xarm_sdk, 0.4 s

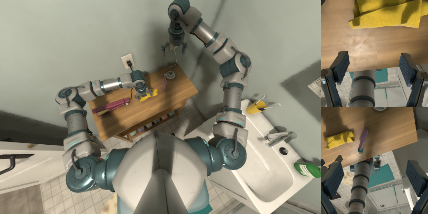R 553 -153 1155, 0 0 -100, 0 -100 0, 96. L 430 46 925, 1 -4 -100, 21 -98 4, 80. Base. Head -8 69. Camera 58 -11 1667, 35 -5 -93, -14 -99 0
right.set_servo_cartesian([552.7, -153.2, 1154.9, 180.0, 0.2, 0.0])
right.set_gripper_position(850)
left.set_servo_cartesian([430.2, 45.9, 924.9, 177.6, 0.1, 12.1])
left.set_gripper_position(706)
base.move(0.0, 0.0, 0.0)
head.move(-8.2, 68.8)

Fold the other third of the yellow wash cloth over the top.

right.set_servo_cartesian([552.9, -151.4, 1155.1, 179.8, 0.2, 0.0])
left.set_servo_cartesian([461.9, 86.9, 890.1, 170.2, -0.1, 14.0])
left.set_gripper_position(494)
base.move(0.0, 0.1, 0.0)
